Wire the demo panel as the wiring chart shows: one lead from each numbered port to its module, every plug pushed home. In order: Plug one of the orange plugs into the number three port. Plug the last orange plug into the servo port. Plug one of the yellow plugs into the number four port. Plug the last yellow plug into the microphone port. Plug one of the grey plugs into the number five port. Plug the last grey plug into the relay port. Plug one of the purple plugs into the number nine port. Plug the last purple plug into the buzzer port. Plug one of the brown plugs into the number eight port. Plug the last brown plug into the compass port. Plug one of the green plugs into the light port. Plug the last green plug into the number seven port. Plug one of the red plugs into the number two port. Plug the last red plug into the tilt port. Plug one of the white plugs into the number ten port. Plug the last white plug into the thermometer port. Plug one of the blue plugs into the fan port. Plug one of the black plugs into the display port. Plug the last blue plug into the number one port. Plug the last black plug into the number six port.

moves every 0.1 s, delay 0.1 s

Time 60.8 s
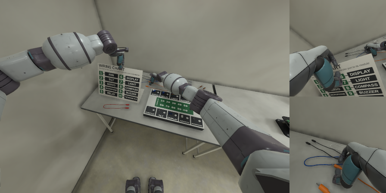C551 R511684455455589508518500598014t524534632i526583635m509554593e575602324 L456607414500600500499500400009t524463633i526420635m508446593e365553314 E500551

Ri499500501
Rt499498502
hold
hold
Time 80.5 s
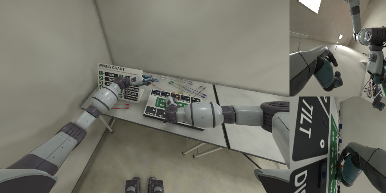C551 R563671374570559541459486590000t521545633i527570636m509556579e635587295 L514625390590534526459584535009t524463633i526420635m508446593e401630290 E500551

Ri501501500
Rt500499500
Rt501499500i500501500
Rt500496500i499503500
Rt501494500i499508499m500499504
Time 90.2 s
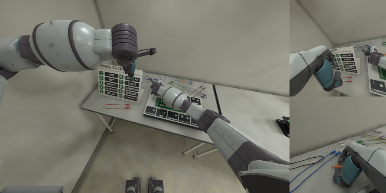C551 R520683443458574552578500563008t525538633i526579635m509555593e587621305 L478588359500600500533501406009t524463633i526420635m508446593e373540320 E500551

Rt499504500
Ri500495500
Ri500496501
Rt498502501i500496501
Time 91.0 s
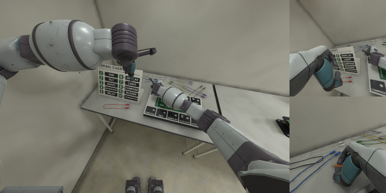C551 R520683443458574552578500562000t527541633i528570635m509555593e587621305 L478587359500600501533501406009t524463633i526420635m508446593e373540320 E500551

Rt499511496i502491495
Rt499511496m500500496
R500506500m500500496
R500502500m500500496
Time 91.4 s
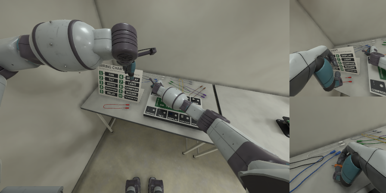C551 R520684443458574552578500563000t527543632i529569634m509555588e587621305 L478587359500600501533501406009t524463633i526420635m508446593e373540320 E500551

R500496501
R500488501m500500496
R500480500t500509496i500492496
R500477499t500505498i500495498m500500496e509492503
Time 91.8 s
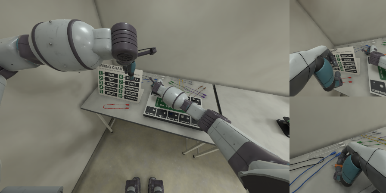C551 R520680442458574552578500562000t525543633i529569635m509555583e588620304 L478587358500600501533501406009t524463633i526420635m508446593e372540319 E500551

R500480499t500504499i500497499m500500496e508492503
R500487500t501504498i501496498m500501497e505495502
R500496500i500496498e502498501
hold
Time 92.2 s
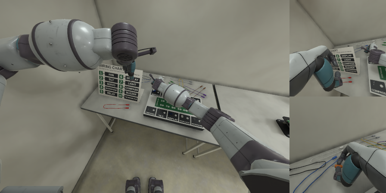C551 R520673443458574552578500562000t525543633i528569635m509555579e591618305 L478587359500600501533501406009t524463633i526420635m508446593e372540320 E500551

Rt500504498
hold
hold
hold
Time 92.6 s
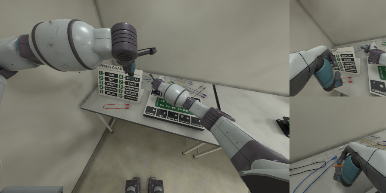C551 R520673443458574552578500562000t525543633i527569635m509556579e591618305 L478587359500600501533501406009t524463633i526420635m508446593e372540320 E500551

hold
R499502500
hold
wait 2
R501489498496497496500
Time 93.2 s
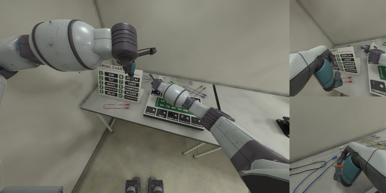C551 R520673443458574552578500563000t525543633i527569635m509556579e591618305 L478587359500600501533501406009t524463633i526420635m508446593e373540320 E500551

R501477497491493492500
R501470498489491490500t501505498
R501476496489490489500t501506497i501495498e509473517
R501480495489490489500t501507496i501494497e507474517
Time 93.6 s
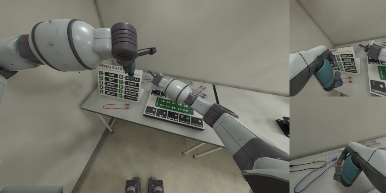C551 R520666441462582542573499568000t525543633i527569635m509556579e594612309 L478587359500600501533501406009t524463633i526420635m508446593e372540320 E500551

R500478496489491489500t501508496i501493497e504475517
R500481495489491488500t501509496i501493496
R501483494490491487500t502510496i502492496
R502484493491491487500
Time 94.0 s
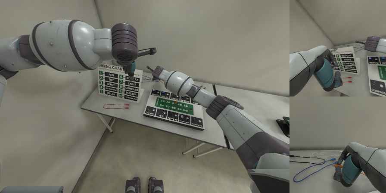C551 R521658438472593526564498577000t525543633i527569635m509556579e596603315 L478588359500600500533501406009t524463633i526420635m508446593e372540320 E500551

R502485491491491487500t502511495i502491496
R502488489491491487500t501509496i501492497
R502490488492491487500t501510495i501491495
R502493487493491486500i501490495e499484509
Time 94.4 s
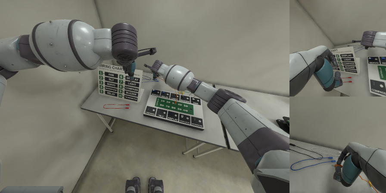C551 R523653434488599512553496585000t525544633i528569635m509556579e596595319 L478587359500600500533501406009t524463633i526420635m508446593e373540320 E500551

R502494487493492486500t501509496i501492496
R502494487493492485500t501510495i502491495
R502496486493492485500t501511495
R502497486494492485500
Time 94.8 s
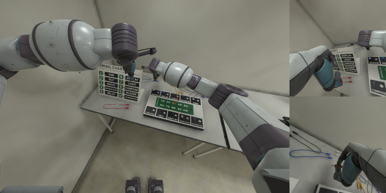C551 R525650429507600502542495591000t525544633i528569635m509556579e595590323 L478588359500600500533501406009t524463633i526420635m508446593e372540320 E500551

R501497486495492485500
R501498486495492485500
R501499485496492485500t501509495e497490506
R502499485496492484500t501506497i500494497
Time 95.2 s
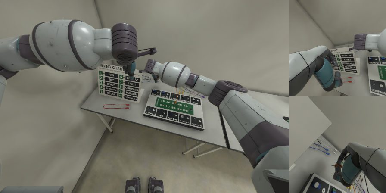C551 R526649422528596498530494595000t525544633i529569635m509556579e594587325 L478588359500600500533501406009t524463633i526420635m508446593e372540320 E500551

R502499485497492484500t500505498i499495498
R501501484497492484500t500506497i500494497
R502502483498492484500i501496498
R502504483498493484500t501507497i501494497
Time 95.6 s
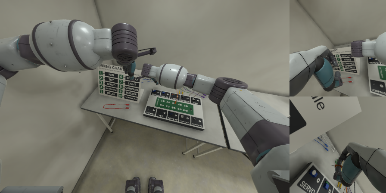C551 R528649416549587499517492598000t525543633i527569635m509556579e593584327 L478588359500600500533501406009t524463633i526420635m508446593e373540320 E500551

R503507483499493483500t501506497i501495498
R502511483499493483500t501507497i501494497e493498504
R502516485500493483500t501506498i501495498e492500504
R501522490500493484500t501507497i501494497e488505503
